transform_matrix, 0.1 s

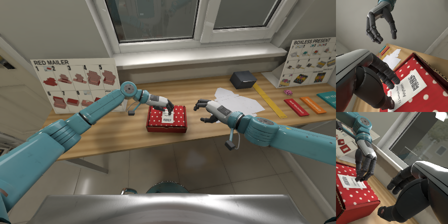R 447 -145 892, 39 37 -85, 70 48 53, 40, tips 15 20 124, 21 74 126, 4 74 125. L 500 3 826, 1 -38 -92, 3 92 -38, 17, tips -9 -24 122, 21 -56 126, 4 -57 125. Base. Head 0 54. Camera 157 0 1308, 58 0 -81, 0 -100 0
right matrix: -0.604 0.698 0.386 0.447 0.794 0.483 0.369 -0.145 0.071 0.529 -0.845 0.892; gripper: 0.040; thumb: 0.015 0.020 0.124; index: 0.021 0.074 0.126; middle: 0.004 0.074 0.125
left matrix: -0.999 0.034 0.015 0.500 0.026 0.924 -0.381 0.003 -0.027 -0.380 -0.925 0.826; gripper: 0.017; thumb: -0.009 -0.024 0.122; index: 0.021 -0.056 0.126; middle: 0.004 -0.057 0.125
base: 0.000 0.000 0.000
head: -0.002 0.948

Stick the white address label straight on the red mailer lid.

right matrix: -0.603 0.699 0.385 0.447 0.794 0.483 0.369 -0.145 0.072 0.528 -0.846 0.891; thumb: 0.015 0.020 0.125; middle: 0.004 0.074 0.126
left matrix: -1.000 0.030 -0.007 0.495 0.030 0.925 -0.380 0.003 -0.005 -0.380 -0.925 0.808; gripper: 0.016; thumb: 0.009 -0.027 0.126
